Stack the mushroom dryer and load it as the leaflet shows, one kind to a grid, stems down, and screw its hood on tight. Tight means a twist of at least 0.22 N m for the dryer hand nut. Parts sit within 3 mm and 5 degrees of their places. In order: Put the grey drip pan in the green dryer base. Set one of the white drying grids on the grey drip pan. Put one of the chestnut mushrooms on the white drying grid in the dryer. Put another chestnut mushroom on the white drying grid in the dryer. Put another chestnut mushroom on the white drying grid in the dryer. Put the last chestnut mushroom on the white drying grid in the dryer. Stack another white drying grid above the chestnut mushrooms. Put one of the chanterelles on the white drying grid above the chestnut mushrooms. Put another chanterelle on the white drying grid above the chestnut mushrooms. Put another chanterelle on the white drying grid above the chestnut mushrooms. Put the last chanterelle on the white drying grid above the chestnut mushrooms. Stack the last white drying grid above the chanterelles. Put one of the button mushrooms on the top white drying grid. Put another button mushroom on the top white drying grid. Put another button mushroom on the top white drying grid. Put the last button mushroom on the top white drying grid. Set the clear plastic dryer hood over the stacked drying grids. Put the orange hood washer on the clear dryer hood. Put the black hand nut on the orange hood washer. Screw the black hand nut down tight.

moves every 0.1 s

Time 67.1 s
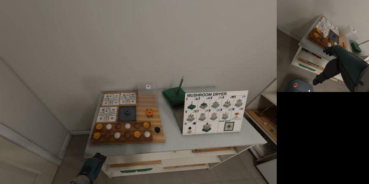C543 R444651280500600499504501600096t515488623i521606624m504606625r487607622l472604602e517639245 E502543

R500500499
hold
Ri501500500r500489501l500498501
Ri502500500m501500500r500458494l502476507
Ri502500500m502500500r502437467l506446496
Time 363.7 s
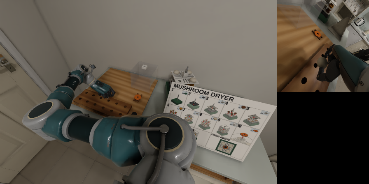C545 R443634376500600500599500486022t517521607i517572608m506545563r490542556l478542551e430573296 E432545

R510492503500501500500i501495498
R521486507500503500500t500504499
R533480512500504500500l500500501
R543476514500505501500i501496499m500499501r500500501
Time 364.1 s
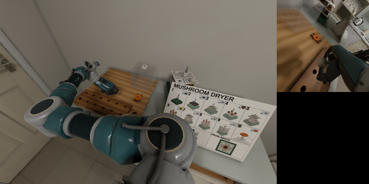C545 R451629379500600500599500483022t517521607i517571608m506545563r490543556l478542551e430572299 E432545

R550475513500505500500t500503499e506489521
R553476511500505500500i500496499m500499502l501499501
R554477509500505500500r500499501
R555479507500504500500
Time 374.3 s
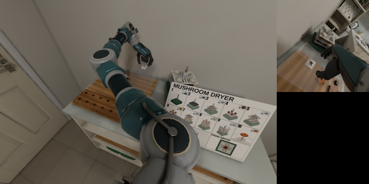C545 R505597419500600500597500476052t515513625i523580625m506581625r490540566l479539559e464555343 E432545

R499499497500458500500
R500499497500456499500e469498476
R502499498500456499500
R502499498500456500500
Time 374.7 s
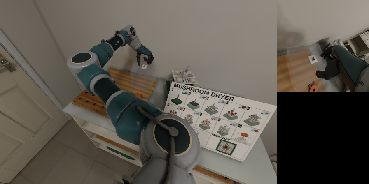C545 R505596419500600499593500536052t515513625i523580625m506581625r490540566l479539559e451553333 E432545

R502499498500456500500e489472486
R501499498501456499500
R501499498501457499500
R501500499501460500500
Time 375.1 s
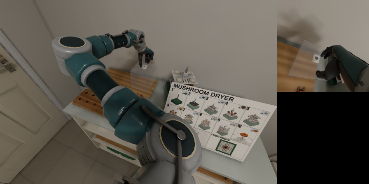C545 R505596419500600500562500578052t515513625i523580625m506581625r490540566l479539559e448538328 E432545

R502500503500473500500e520465507
R502501507500487500500
R502502512
R502503514
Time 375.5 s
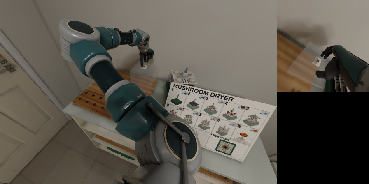C545 R506598423500600499541500591052t515513625i523580625m506581625r490540566l479539559e454530331 E432545

R502502513
R502501508
R502500503
hold
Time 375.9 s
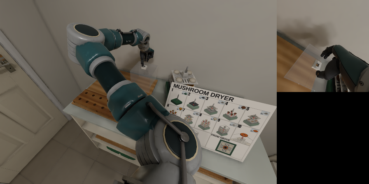C545 R506598426500600499541501591052t515513625i523580625m506581625r490540566l479539559e456532334 E432545

hold
R500503498
R500507498
R500514498
R500518498501501500500t500503500i500497500m500497500
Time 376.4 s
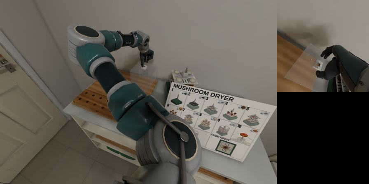C545 R506601426500600500541500591052t515513625i523580625m506581625r490540566l479539559e456534334 E432545

R500516498t500508500i500492500m500491500
R500511498t500512500i500488500m500488500
R500505498t500511500i500488500m500488500
Rt500510500i500494500m500494500
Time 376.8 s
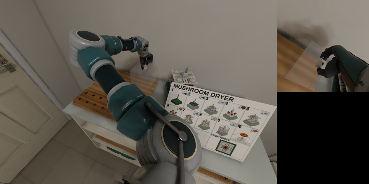C545 R506607426500600500542499591032t515524625i524570626m506570626r490540566l479539559e456537335 E432545

Rt500502499i500498499m500498499
R500499498t501512497i499493498m500494497r500500497l500500498
R500498498t502521493i498488496m499489495
Rt502522492m499488495r500500497l501500497
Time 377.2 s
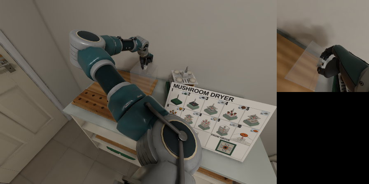C545 R506607426500600500542500591029t515525624i524569625m506569625r490540564l479539558e456537335 E432545

R501497498t502524492i499485496m499486495r500500497
R501495498l501500498
R501492498m500487496r500500497l500500498
R501489498t502525492i498487497l500500498e504495502
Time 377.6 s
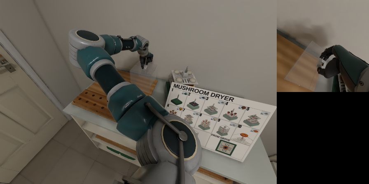C545 R506605426500600500542500591028t515525624i524568625m506568625r490540560l479540555e456536334 E432545

R501481498r500501497l500500498
R501474498
R501474498r500501498l500501498
R500481498
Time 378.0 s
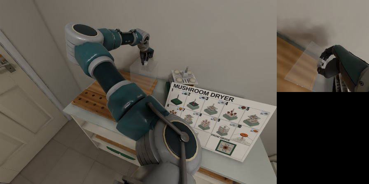C545 R506597426500600500542500591028t515525624i524568626m506568625r490541558l479540552e456532333 E432545

R500490498
R501495499t503525492r500501499l500501499
hold
hold
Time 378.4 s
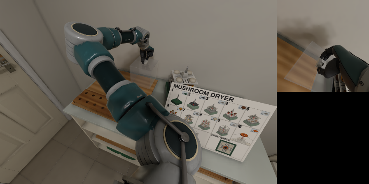C545 R506596426500600500542500591028t515525624i524568626m506568625r490542557l478541551e456532333 E432545

R502494497500501501500r499501499
R504490495500503501500
R508482492500506500500
R511475487500509500500
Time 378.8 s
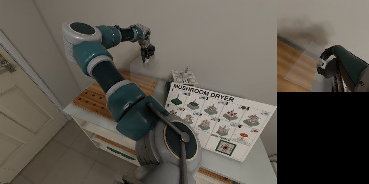C545 R507592425500600500545500589028t515525624i524568626m506568625r490542556l478541551e455531332 E432545

R515467481500512500500e497493494
R517461475500515501500
R519457471500517501500
R520457469500517501500
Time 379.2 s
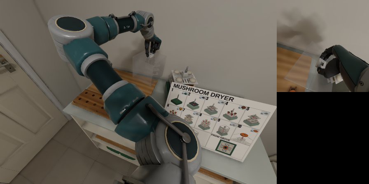C545 R515576415499600501564500577028t515525624i524568626m506568625r490542556l478541551e453527328 E432545

R523457470500518500500
R526458470500519500500e502493498
R529459472499519500500e507491502
R532460473499519501500
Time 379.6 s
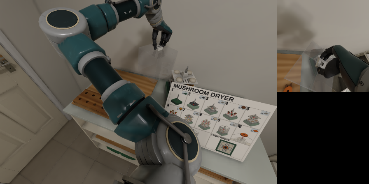C545 R525559404498600501582501557028t515525624i524568626m506568625r490542556l478541551e452524326 E432545

R535462476499519501500
R538464480500519501500
R541466484500519500500e527492518
R544468486500519500500e532490519
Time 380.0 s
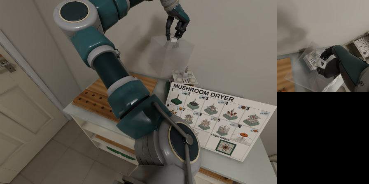C545 R540545397498600502594502533028t515525624i524568626m506568625r490542556l478541551e460520331 E432545

R547474488500519501500
R549481488500518501500
R548491488500518501500
R545498487500517500500e535502519
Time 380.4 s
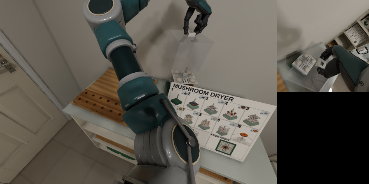C545 R559539393497600502600503508028t515525624i524568626m506568625r490542556l478541551e473518339 E432545

R538503488500515500500e529503515
R531504489500512500500e524504512
R521504491500508500500e518504509
R513502494500504500500
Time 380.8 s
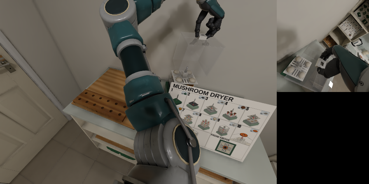C545 R570542390497600503600503493028t515525624i524568626m506568625r490542556l478541551e482519343 E432545

R505500496500502500500
hold
hold
hold
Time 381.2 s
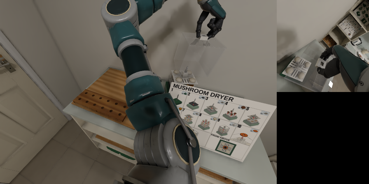C545 R571542389497600503600503492028t515525624i524568626m506568625r490542556l478541551e483519343 E432545

R501499505
R501500513499499499500t501525492
R500503521498499498500
R499507524498499497500
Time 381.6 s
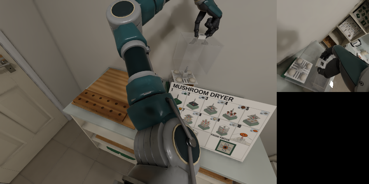C545 R571543396499600500600501493028t515525624i524568626m506568625r490542556l478541551e486521345 E432545

R500517519
R500526510500500499500e501515506
R500533502e496516505
R500535499e494516504
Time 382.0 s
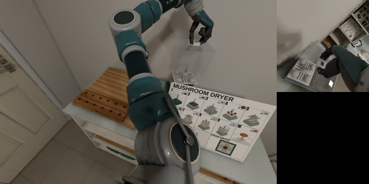C545 R571553400500600500600500493028t515525624i524568626m506568625r490542556l478541551e485527347 E432545

R501535498e495517504
R501533498e496516504
R501530498e498515504
R501529498e498514503
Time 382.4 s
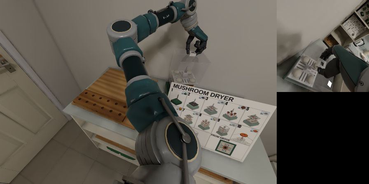C545 R571569400500600500600500493028t515525624i524568626m506568625r490542556l478541551e482533348 E432545

R501528498e499514503
R501528498500499500500e500512503
R501523498e500510502
R500516497
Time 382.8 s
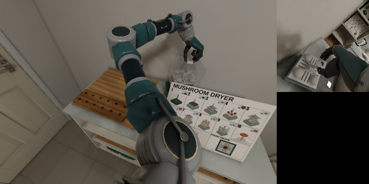C545 R571580400500600500600500494028t515525624i524568626m506568625r490542556l478541551e481537349 E432545

R500507498
hold
hold
hold
R501500497500501500500
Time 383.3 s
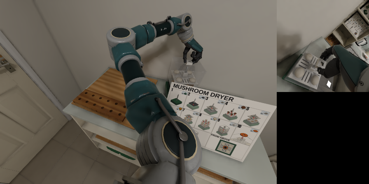C545 R571581400500600500600500493028t515525624i524568626m506568625r490542556l478541551e480538349 E432545

R501503496500502500500
R501507496500502500500t503525492
R501509497500502500500
R501510498
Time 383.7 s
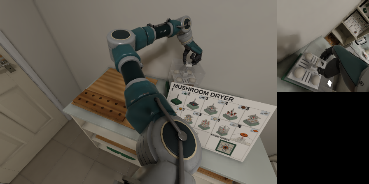C545 R572585400500600500600499491028t515525624i524568626m506568625r490542556l478541551e480540350 E432545

R501512498
R500514498
R500515498
R500514498
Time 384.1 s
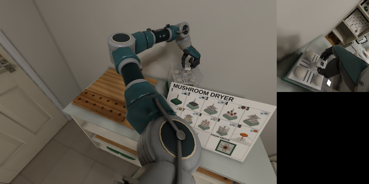C545 R572591400500600500600500490028t515525624i524568626m506568625r490542556l478541551e480543350 E432545

R501512498e504504502
R501509498
R500505498
R500501498
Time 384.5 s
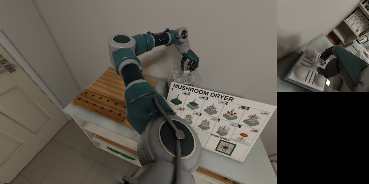C545 R572595400500600500600500490028t515525624i524568626m506568625r490542556l478541551e480544350 E432545

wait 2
R501500498t501513497i499493498m500493498
R501499498t500501500i500500501m500499500
Rt500499500i500501500m500501500
Rt500499500i500502500m500502500
Rt500499499i500502499m500502499
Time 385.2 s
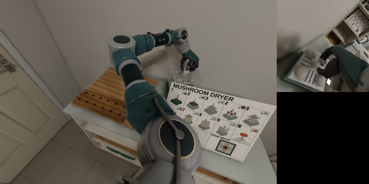C545 R572595400501600500600499490033t515522624i524570626m506570626r490542556l478541551e480545350 E432545

Rt500498500i500503500m500503500
Rt500492500i500508500m500508500r500500503l500499501
Rt500488500i500512500m500512500r500499504l501498505
Rt500491500r501497504l500499504
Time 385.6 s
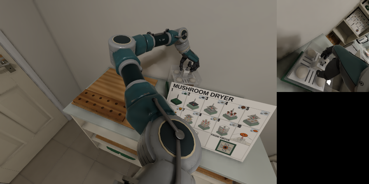C545 R572595400500600500600500490053t515513624i524580626m506580626r490542559l478540554e480545350 E432545

Rr500499505
Rl500500502
Rr500500504
Rr500500502
Rr500500502l500500502
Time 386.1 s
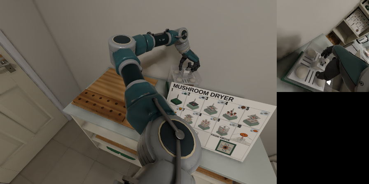C545 R572595400500600500600500490058t515510624i524583626m506583625r490540564l478540557e480545350 E432545

R500496499
R500491499
R500481498l501500501
R501470498
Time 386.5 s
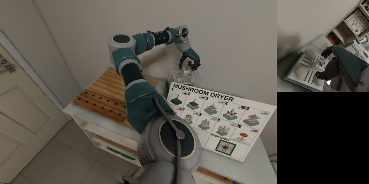C545 R572593400500600500600500490058t515510624i524583626m506583625r490541566l478540559e480543350 E432545

R490468497e497489497
R471476495l500499501e481492491
R454487492t500496500i500504500m500504500e467496485
R448496486
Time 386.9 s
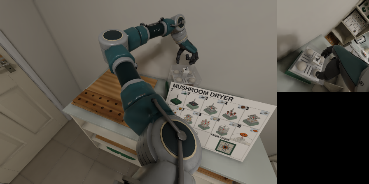C545 R561582399500600500600500491060t515510624i524584626m506584625r490541566l478539560e472540346 E432545

R449506482499501501500
R452515482499502501500
R456524485e467516479
R459531488500502500500e471519480
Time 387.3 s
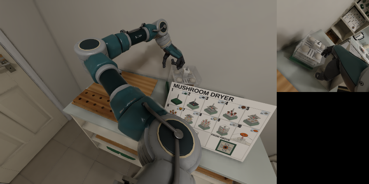C545 R542588392500600499599500489065t515507624i524587626m506587625r490541566l478539560e456544337 E432545

R462536491500503500500e476521482
R464540494500504500500
R466542497500504501500
R467542499500504501500
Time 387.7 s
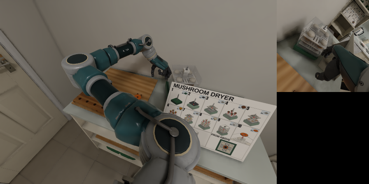C545 R527603390500600500599500484065t515507624i524587626m506587625r490541566l478539560e447554330 E432545

R467542499500505501500e492525491
R465541499500507500500e494524492
R464539498500507500500e495522492
R462537496500508500500e495520491
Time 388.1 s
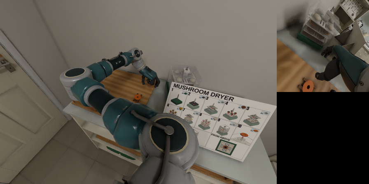C545 R514619390500600500597500476065t515507624i524587626m506587625r490541566l478539560e443564325 E432545

R462535494500508501500
R462532492500509501500
R468525492500508501500
R478516493500506500500
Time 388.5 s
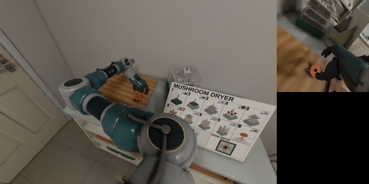C545 R497634388500600499593500464065t515507624i524587626m506587625r490541566l478539560e441571320 E432545

R488508495
R496503497
R500500498501500501500
R501499499
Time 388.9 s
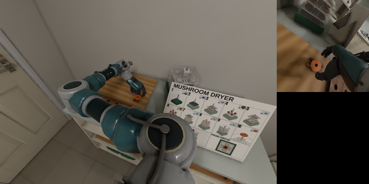C545 R494637387500600499592500462065t515507624i524587626m506587625r490541566l478539560e440572319 E432545

hold
R500503499
R501510499
R501516500
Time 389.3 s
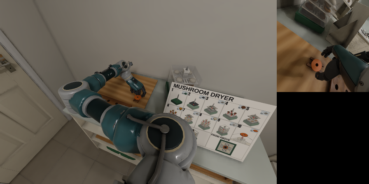C545 R494638387499600500592501461065t515507624i524587626m506587625r490541566l478539560e441573319 E432545

R501518500
R501517500e505508503
R501514499e505506505
R501509499
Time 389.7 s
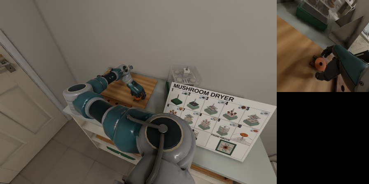C545 R494646387499600500592501461065t515507624i524587626m506587625r490541566l478539560e442576320 E432545

R500506498
R500503498
hold
hold
R501499498
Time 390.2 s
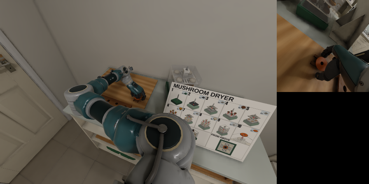C545 R494647387499600500592501461065t515507624i524587626m507587625r490541566l478539560e442577320 E432545

R502497498t500504500i500498500m500497500
Rt500509500i500492500m500492500
Rt500513500i500489500m500488500
Rt500511500i500489500m500489500
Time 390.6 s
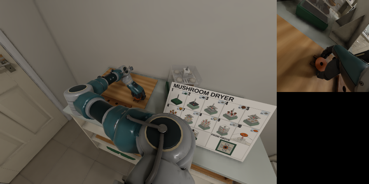C545 R495647387499600500592501461054t515512624i524582626m507582625r490541566l478539560e442577320 E432545

Rt500502500i500499500m500499500l501500499
Rt501507499i500500499m500498499r500500498l501501498
Rt501513498i499497499m500496498r500500497l501500497
Rt501513498i499495499m500494498r500500497l501500497
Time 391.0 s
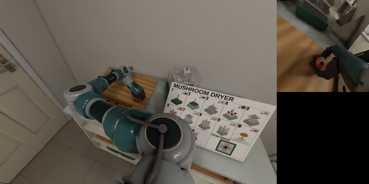C545 R495647387499600500592501461046t515517624i524578625m507579625r490541564l479539558e442577320 E432545

Rt500514498i499492499m499491498r500500497
R500496498r500500497l501500497
R500492498r500500497
R500485498t501514498r500500497l500500498
